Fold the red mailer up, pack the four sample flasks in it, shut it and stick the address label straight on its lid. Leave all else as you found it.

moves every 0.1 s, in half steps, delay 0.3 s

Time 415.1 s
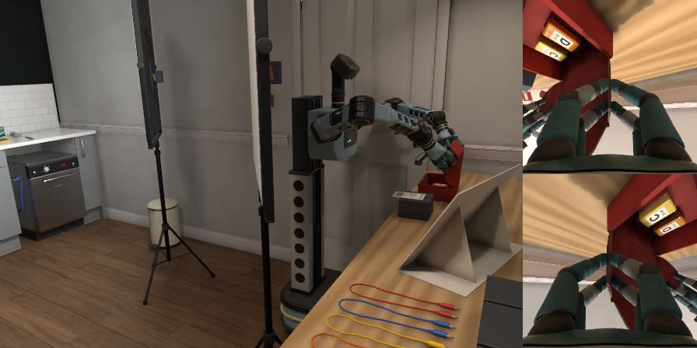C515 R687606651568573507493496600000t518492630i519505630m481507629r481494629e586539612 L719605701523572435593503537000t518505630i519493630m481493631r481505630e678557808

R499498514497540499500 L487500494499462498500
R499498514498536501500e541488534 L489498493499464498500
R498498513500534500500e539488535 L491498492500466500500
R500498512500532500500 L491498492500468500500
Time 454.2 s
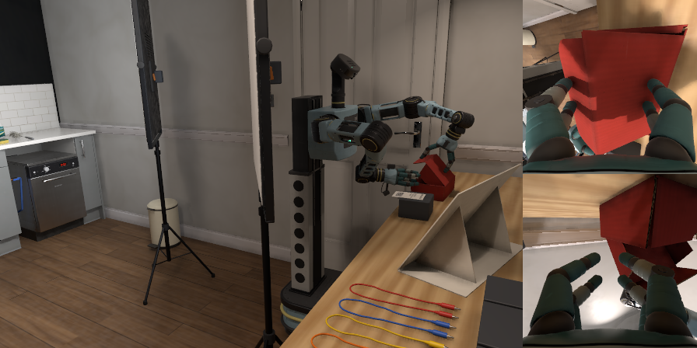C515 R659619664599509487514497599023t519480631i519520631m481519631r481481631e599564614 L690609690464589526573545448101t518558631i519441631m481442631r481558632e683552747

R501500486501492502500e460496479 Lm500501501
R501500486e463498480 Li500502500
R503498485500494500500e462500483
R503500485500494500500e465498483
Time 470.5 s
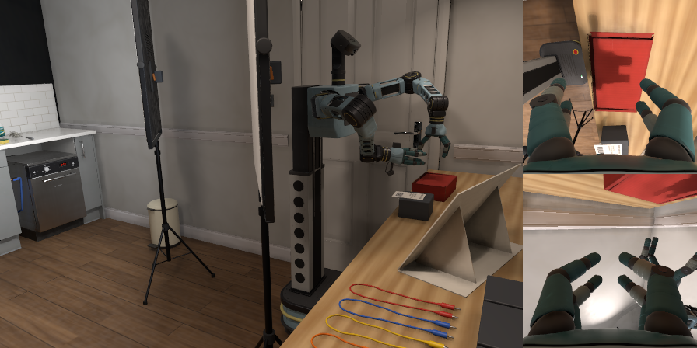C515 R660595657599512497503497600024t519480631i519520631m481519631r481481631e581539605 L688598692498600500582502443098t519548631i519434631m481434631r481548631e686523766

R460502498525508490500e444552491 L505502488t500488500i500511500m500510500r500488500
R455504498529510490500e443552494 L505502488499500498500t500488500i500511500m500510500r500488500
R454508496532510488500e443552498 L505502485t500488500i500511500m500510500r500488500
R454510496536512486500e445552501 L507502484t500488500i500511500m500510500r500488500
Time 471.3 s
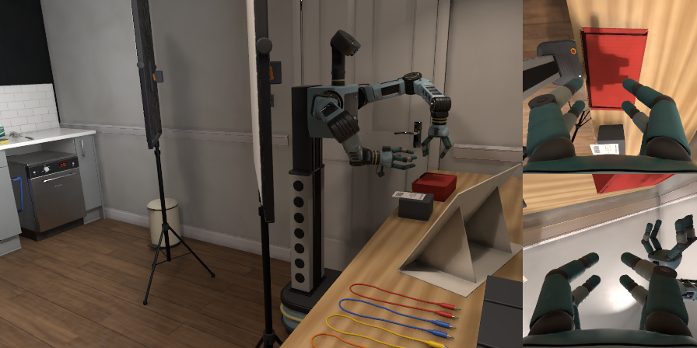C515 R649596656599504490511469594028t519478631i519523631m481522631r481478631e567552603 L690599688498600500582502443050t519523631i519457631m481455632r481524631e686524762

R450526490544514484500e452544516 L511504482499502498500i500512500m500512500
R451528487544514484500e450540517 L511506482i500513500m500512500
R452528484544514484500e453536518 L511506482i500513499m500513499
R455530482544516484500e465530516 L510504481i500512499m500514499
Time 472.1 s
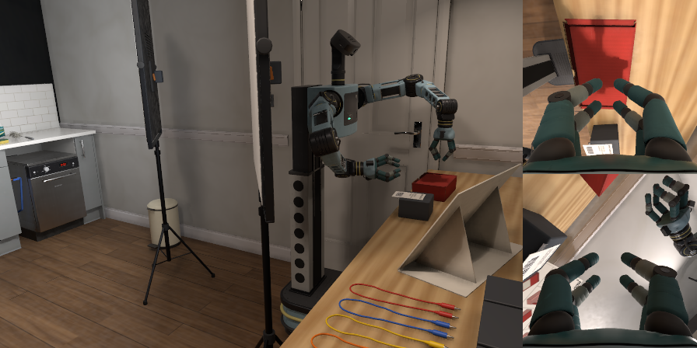C515 R633604651596495473514426566028t519478631i519523631m481522631r481478631e551566607 L694601681498600500582501442013t519513631i519484631m481482631r481513631e685526755

R472534475542514485500 L511504482
R476536475540514486500 L509504483499500498500
R476540475539514487500 L509506483
R478542474537514488500 L507506484499500498500
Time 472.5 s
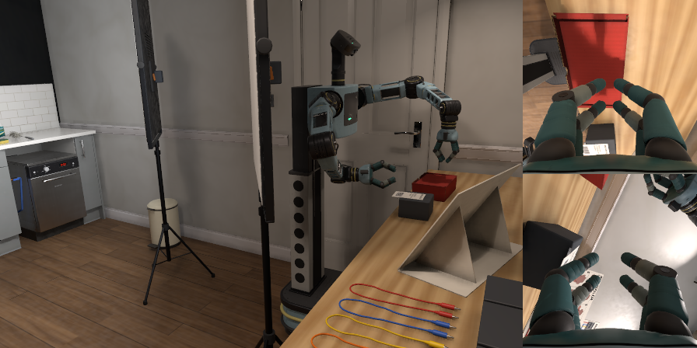C515 R627609646593494464511410543028t519478631i519523631m481522631r481478631e550569609 L696602678498600499582501442010t519513631i519487631m481487631r481513631e684528752

R477542476535512489500 L507504484
R480540477532512488500 L508502486
R481538479531510489500 L507502489
R483534482527510491500 L506504490
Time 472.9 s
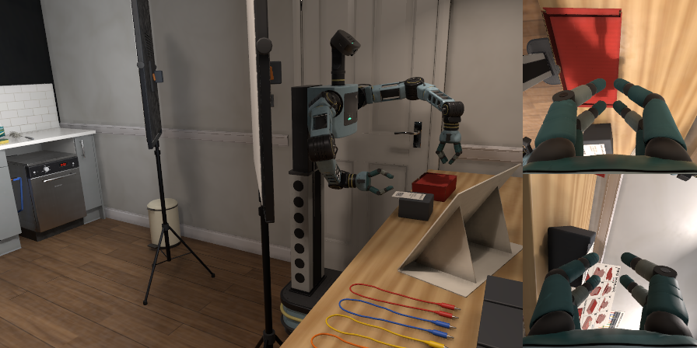C515 R623616641590495456506402521028t519478631i519523631m481522631r481478631e549572611 L697604674499600499582501442009t519513631i519487631m481487631r481513631e684529748

R485530486524508493500 L504504491499500498500
R490520490516506495500 L503502494
hold
hold
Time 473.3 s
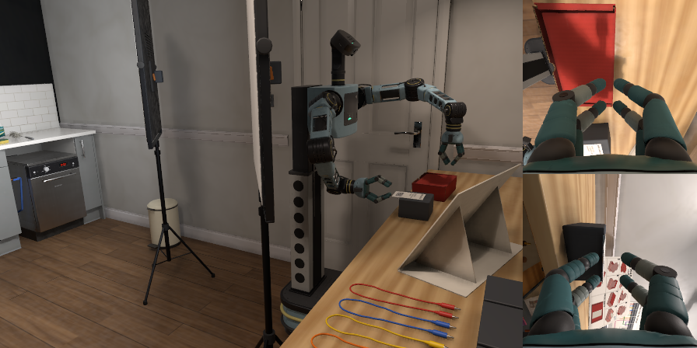C515 R620623636587498450500400504028t519478631i519523631m481522631r481478631e549574612 L699604672499600499582500442009t519513631i519487631m481487631r481513631e683531745

hold
hold
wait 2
R500498504 L500498504
L500498507
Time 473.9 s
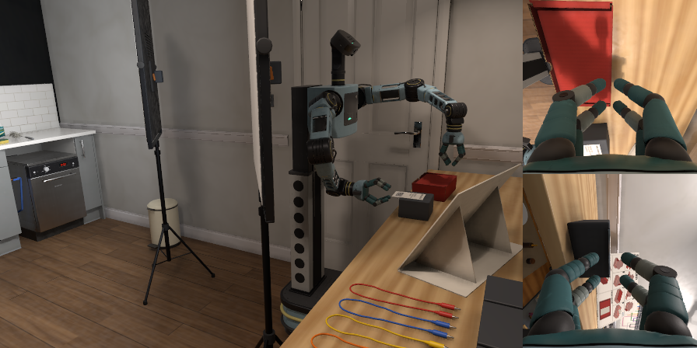C515 R619625635586499448498400499028t519478631i519523631m481522631r481478631e548575613 L699605671500600499581500442009t519513631i519487631m481487631r481513631e682531744

hold
hold
L499498503
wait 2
R506500499
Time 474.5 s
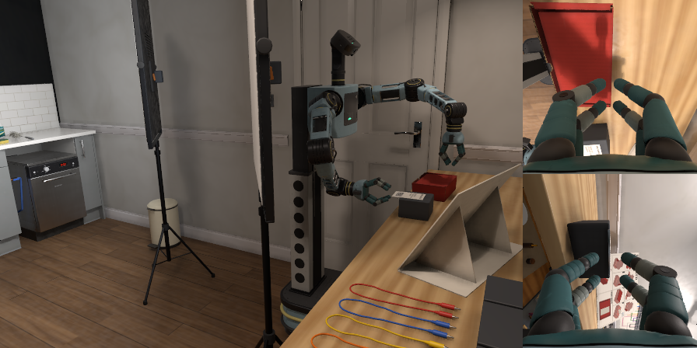C515 R619625635586499448498400499028t519478631i519523631m481522631r481478631e549575613 L699604672500600499582500442009t519513631i519487631m481487631r481513631e682531745

R512500493
R519498489
R524498486
R527498487
R527498487e515494494
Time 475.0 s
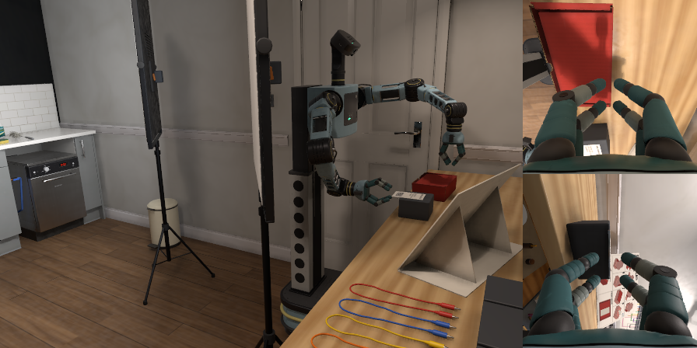C515 R621625635586499448498400499028t519478631i519523631m481522631r481478631e549575613 L699604672500600499582500442009t519513631i519487631m481487631r481513631e682531745

R523498487
R519498489
R512498493
hold
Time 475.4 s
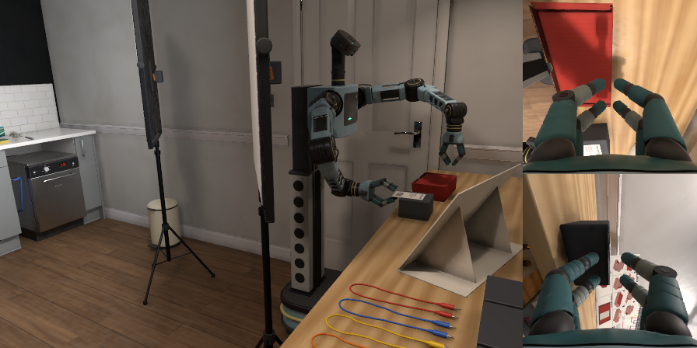C515 R625625632586499448498400499028t519478631i519523631m481522631r481478631e550575612 L699604672500600499581500442009t519513631i519487631m481487631r481513631e682531745

hold
hold
Rt500504500i500496500m500496500r500504500
hold
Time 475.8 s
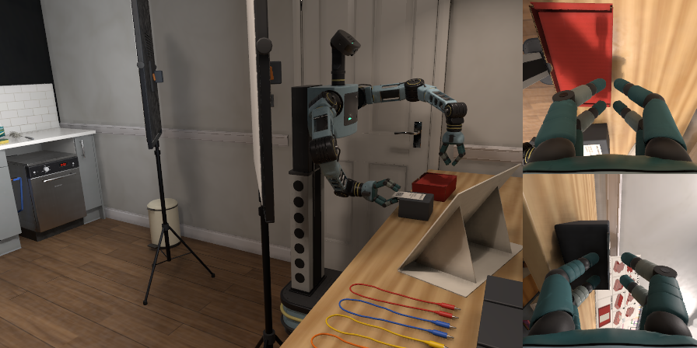C515 R627625630586499448498400499028t519478631i519523631m481522631r481478631e551574611 L699604672500600499581500442009t519513631i519487631m481487631r481513631e682531745

Rt500504500i500496500r500504500
Rt500504500i500496500m500496500r500504500
Rt500504500i500496500m500496500r500504500
Rt500504500i500496500r500504500
Rt500504500i500496500m500496500r500504500
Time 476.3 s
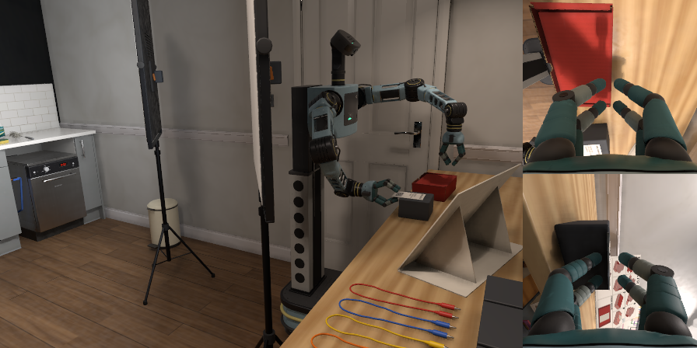C515 R627625630586499448498400499020t519482631i519519631m481519631r481482631e551574611 L700604672500600499582500442009t519513631i519487631m481487631r481513631e682531745

Rt500504500i500496500m500496500r500504500
Rt500504500i500496500r500504500
Rt500504500i500496500m500496500r500504500
Rt500504500i500496500m500496500r500504500
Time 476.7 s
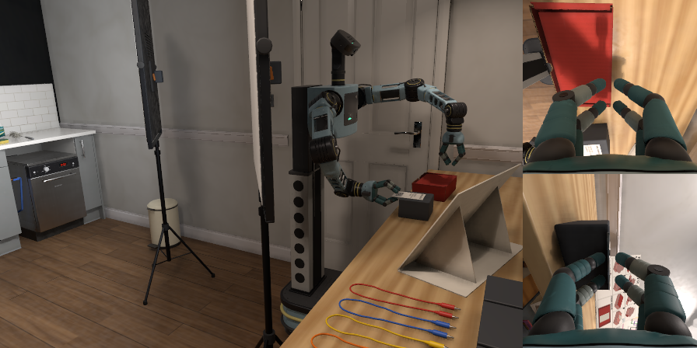C515 R627625630586499448498400499011t519487631i519514631m481515631r481486631e551574611 L699604672500600499582500442009t519513631i519487631m481487631r481513631e682531745

Rt500504500i500496500r500504500
Rt500504500i500501500m500496500r500504500
Rt500503500m500496500r500504500
Rr500504500
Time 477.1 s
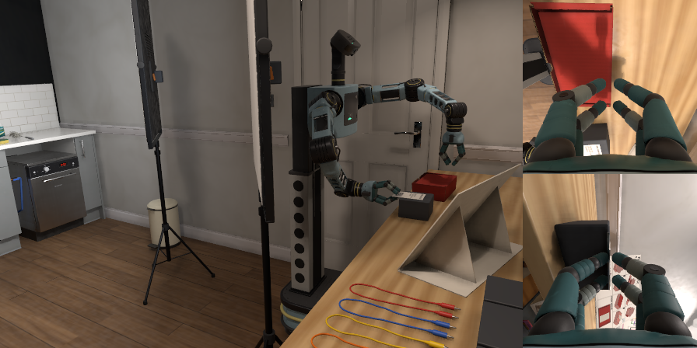C515 R627625630586499448499400499001t519492631i519509631m481510631r481491631e551574611 L699604672500600499582500442009t519513631i519487631m481487631r481513631e682531745

Ri500497499m500498499r500502499
Rt500506497i500489496m500491496r500509496
Rt500510494i500482492m500484491r500515491
Rt500512493i500482491m500482490r500517490
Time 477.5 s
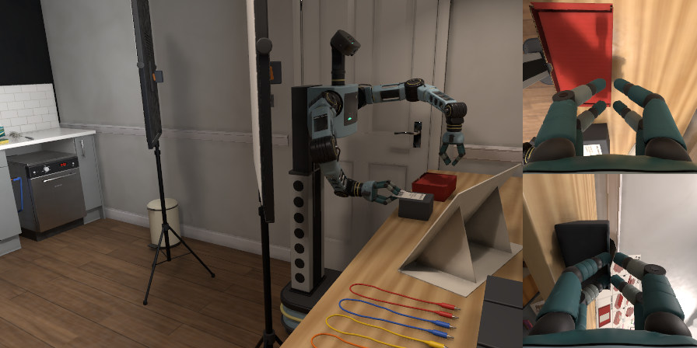C515 R627625630586499448499400499000t519495631i519511631m481508631r481494631e551574611 L699604672500600499582500442009t519513631i519487631m481487631r481513631e682531745

Ri500484492r500516491
hold
Rt500511495
hold
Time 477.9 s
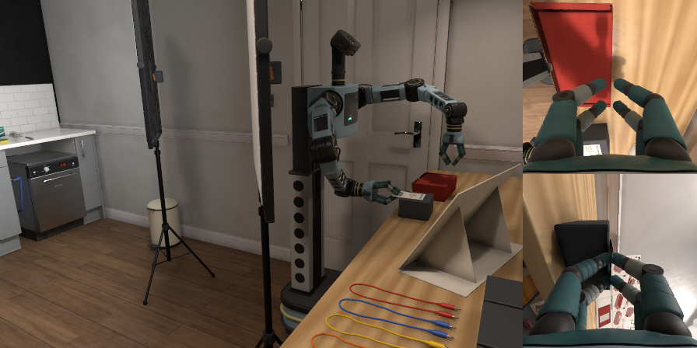C515 R627625630586499448499400499000t519496630i519508630m481507630r481496630e551574611 L700604672500600499582500442009t519513631i519487631m481487631r481513631e682531745

R498494504
R499490505
R497486506
R497486506
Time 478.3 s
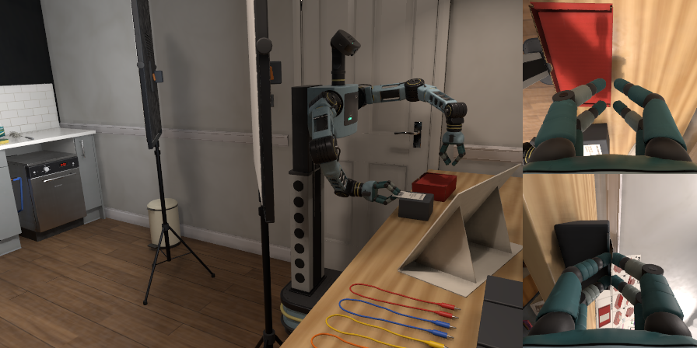C515 R627625630586499448499400499000t519496630i519508630m481507630r481496630e551574611 L700604672500600499582500442009t519513631i519487631m481487631r481513631e682531745

R496484505
R498484504
R499484503
R499484503
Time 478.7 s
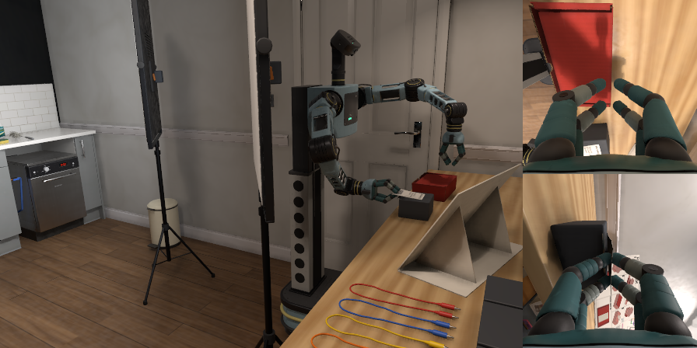C515 R627623631586500448499400499000t519496630i519508630m481507630r481496630e551573611 L699604672500600499582500442009t519513631i519487631m481487631r481513631e682531745

R498484504
R498484504
R498484504
R498484504
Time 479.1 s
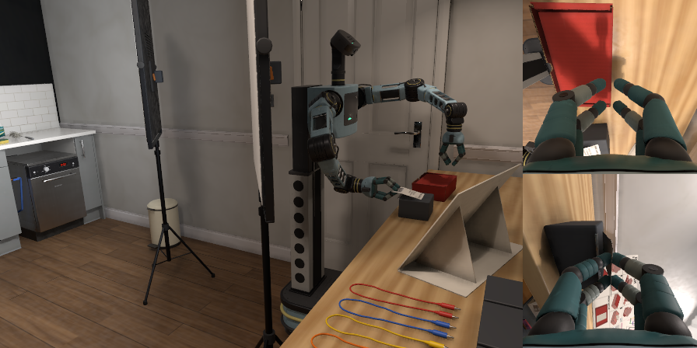C515 R627620631586500448499400498000t519496630i519508630m481507630r481496630e550572610 L700604672500600499582500442009t519513631i519487631m481487631r481513631e682531745

hold
hold
R499496503
hold
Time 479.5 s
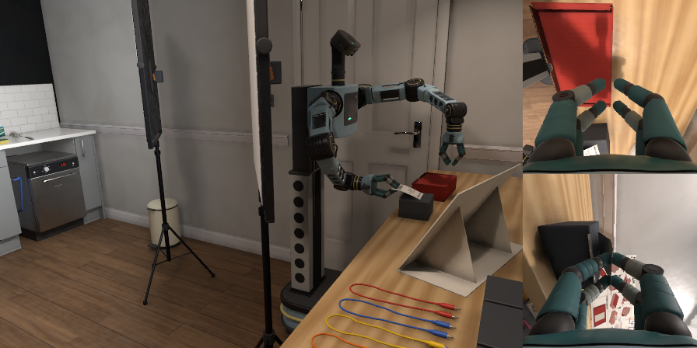C515 R626618631586500448499400498000t519496630i519508630m481507630r481496630e548570610 L699604672500600499582500442009t519513631i519487631m481487631r481513631e682531745

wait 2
R502478508
R506460518
R512454525
R519462533501500502500
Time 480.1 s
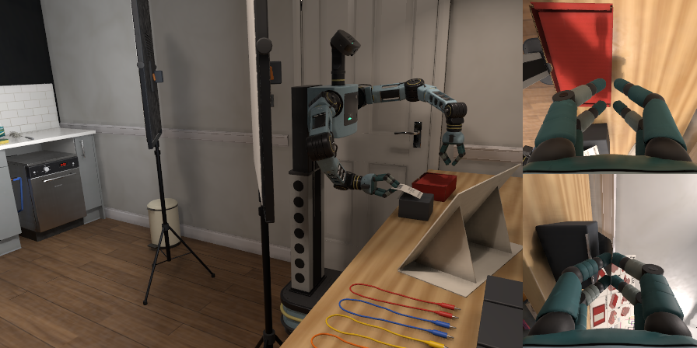C515 R626617631586499448499400499000t519496630i519508630m481507630r481496630e548570610 L699604672500600499582500442009t519513631i519487631m481487631r481513631e682531745

R526474538503502505500e529512502
R535482544504502507500
R542488552505502509500
R547490558507502508500
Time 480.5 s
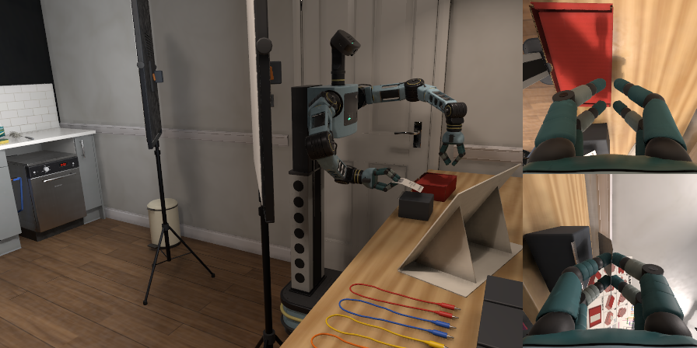C515 R628611634586500448499400498000t519496630i519508630m481507630r481496630e548569609 L699604672500600499582500442009t519513631i519487631m481487631r481513631e682531745

R553492564508504509500
R557492566506504510500e574546531
R562494571506504510500e578546538
R563496572506502510500e580544546
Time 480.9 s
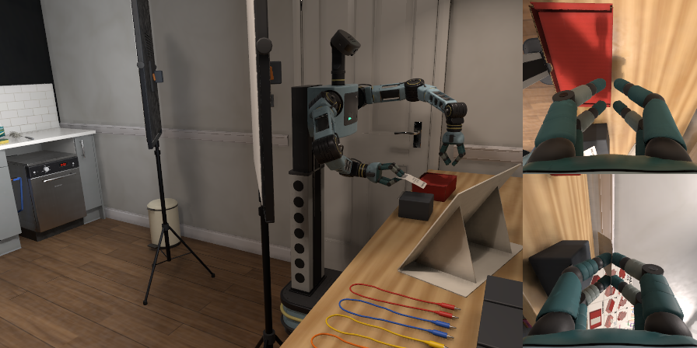C515 R636609643585506447504400495000t519496630i519508630m481507630r481496630e558576612 L700604672500600499582500442009t519513631i519487631m481487631r481513631e682531745

R565498576507502508500e577542553
R565498576507502508500e575538558
R563498572505502509500e571534558
R556498565e562526555
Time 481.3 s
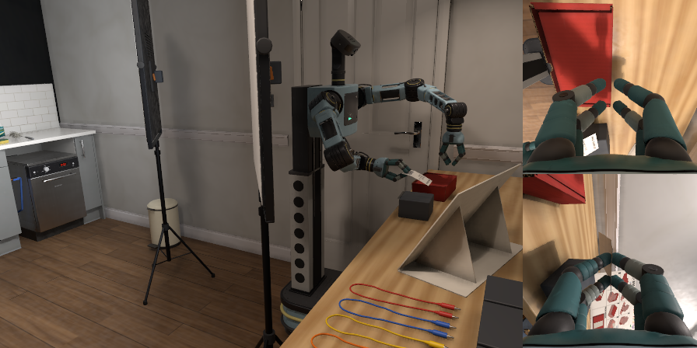C515 R647609654582513445509401491000t519496630i519508630m481507630r481496630e572584620 L700604672500600499582500442009t519513631i519487631m481487631r481513631e682531745

R538498545503500505500
hold
hold
hold
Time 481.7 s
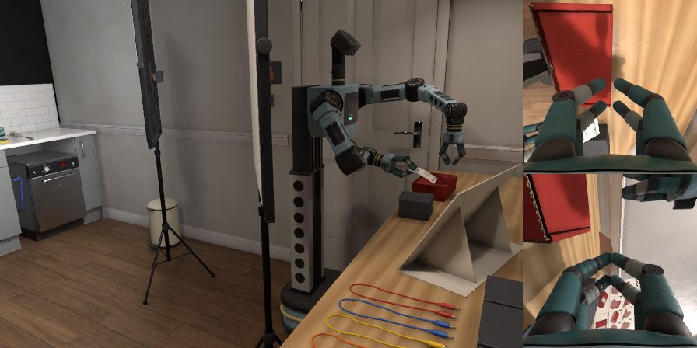C515 R656609665581517444513402488000t519496630i519508630m481507630r481496630e581589627 L700604672500600499582500442009t519513631i519487631m481487631r481513631e682531745

hold
hold
hold
R511500512501500502500
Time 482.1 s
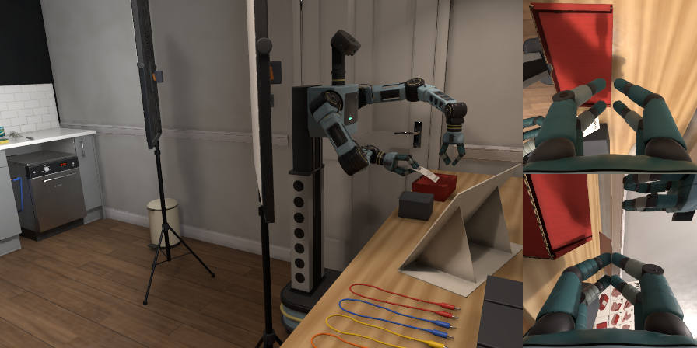C515 R659609667581519444514402487000t519496630i519508630m481507630r481496630e583590630 L700604672500600499581500442009t519513631i519487631m481487631r481513631e682531745

R526500524503502505500
R541500539504502507500
R550500547507504508500
R556500553508504509500e550508559
R561500557509504511500e552504562
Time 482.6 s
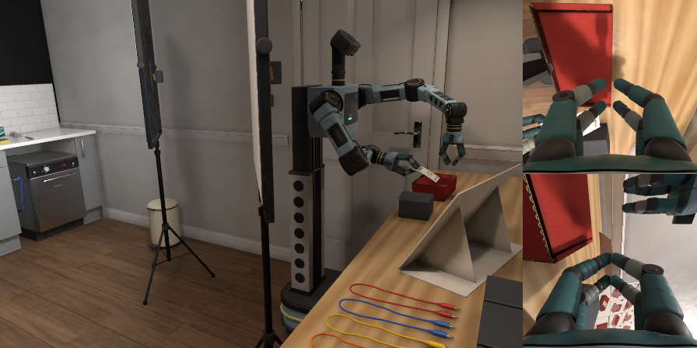C515 R661609669581520444515402487000t519496630i519508630m481507630r481496630e584590631 L700604672500600499582500442009t519513631i519487631m481487631r481513631e682531745

R560500556507502512500e550500563
R558502552506502510500e545498562
R550502547507502508500e538496554
R543502538507502508500
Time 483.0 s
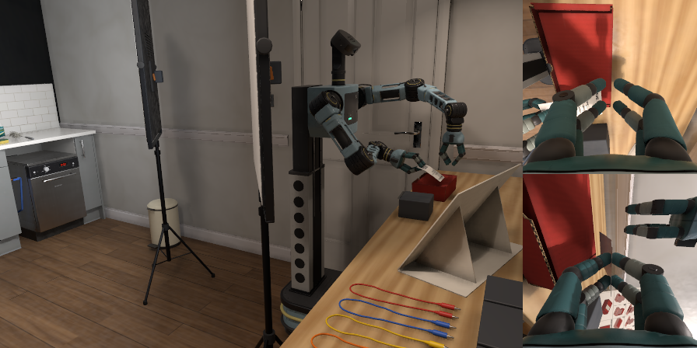C515 R670609677578526443520403483000t519496630i519508630m481507630r481496630e592592641 L700604672500600499582500442009t519513631i519487631m481487631r481513631e682531745

R526500524
hold
R502500503
hold
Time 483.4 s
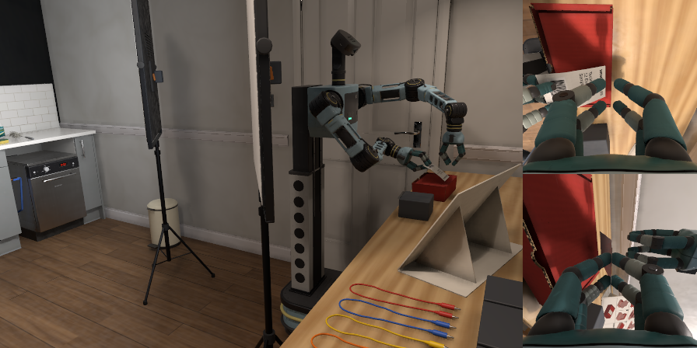C515 R680610685575533442525406478000t519496630i519508630m481507630r481496630e600592653 L700604672500600499582500442009t519513631i519487631m481487631r481513631e682531745

Rt500510495i500484491m500482490r500515492
hold
hold
hold
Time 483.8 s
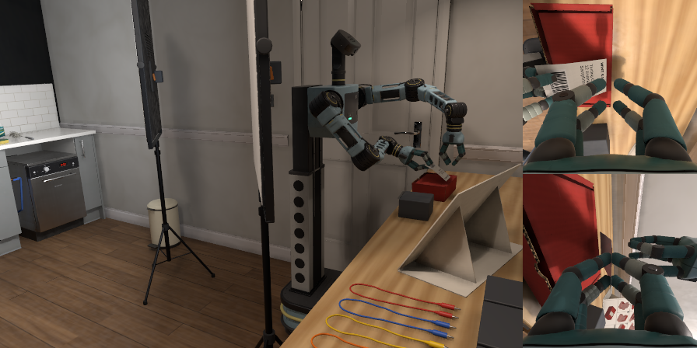C515 R681610686575534443526406478000t519496630i519508630m481507630r481495630e601591653 L700604672500600499582500442009t519513631i519487631m481487631r481513631e682531745

hold
R496498498
hold
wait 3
R498502501
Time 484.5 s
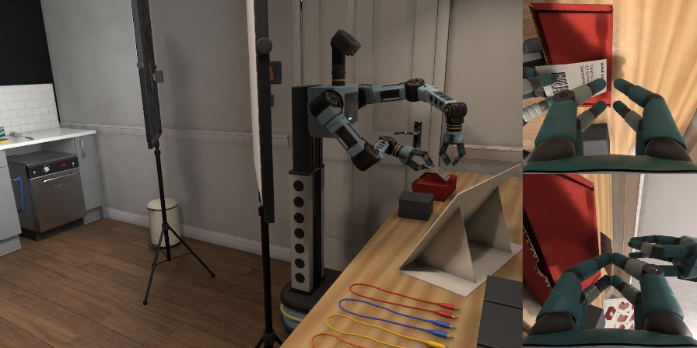C515 R681610686575534443526406478000t519496630i519508630m481507630r481495630e600591653 L700604672500600499582500442009t519513631i519487631m481487631r481513631e682531745

R497504499
R499508498
R498510497
R498510497
R498510497
R496510498501500502500
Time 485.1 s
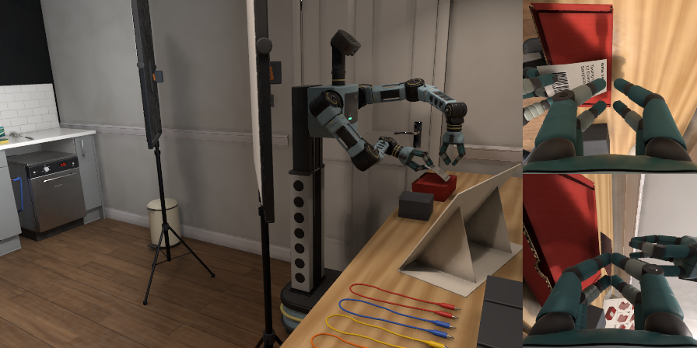C515 R681611686575534443526406478000t519496630i519508630m481507630r481495630e600592653 L700604672500600499582500442009t519513631i519487631m481487631r481513631e682531745

R494510501502500503500
R493510504505500504500
R492510507506500506500
R494508506507500508500
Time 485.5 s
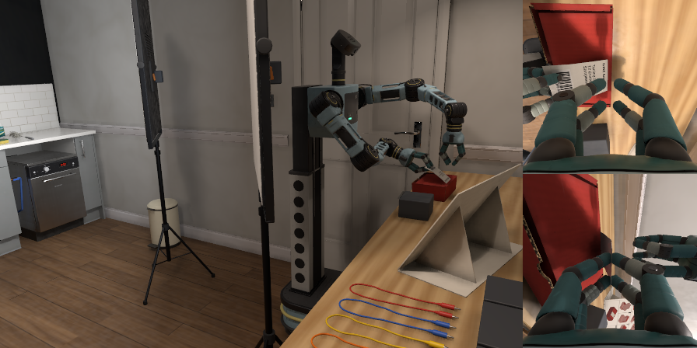C515 R681613685575534443526406478000t519496630i519508630m481507630r481495630e600592652 L700604672500600499582500442009t519513631i519487631m481487631r481513631e682531745

R494508506507500508500
R493510504508500509500
R493512504509500511500
R493510504507500512500
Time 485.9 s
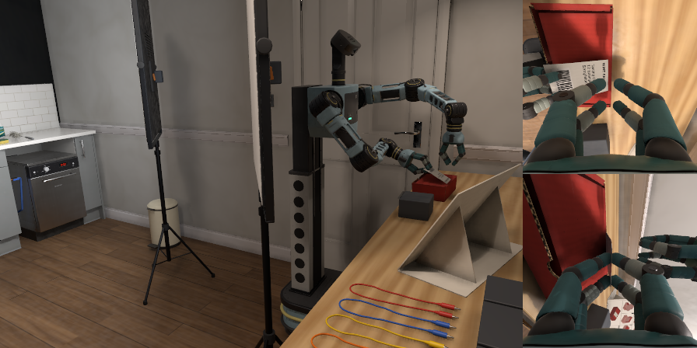C515 R680615686573538444529408475000t519496630i519508630m481507630r481495630e599593653 L700604672500600499582500442009t519513631i519487631m481487631r481513631e682531745

R493510504509500511500
R495506503509500511500
R496506500509500511500
R497504499506500510500
